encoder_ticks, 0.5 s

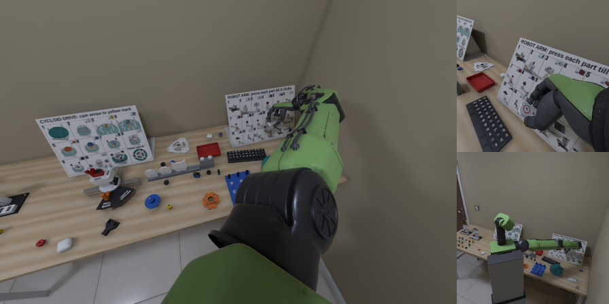R joints -47 83 25 69 115, 235 -731 176, 17 37 -92, 92 -39 1, 25, tips 15 24 124, 23 64 125, 7 64 125, -10 42 56. Torso joints 743. Base. Head -58 50. Camera 91 -66 694, 34 -54 -77, -85 -53 0
1514,2995,2331,2828,3361,25,15,24,124,23,64,125,7,64,125,-10,42,56,743,0,0,2048,1389,2617

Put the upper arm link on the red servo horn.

1505,3099,2409,2872,3243,10,16,36,121,23,59,124,6,59,123,-10,42,56,739,0,0,2048,1389,2617
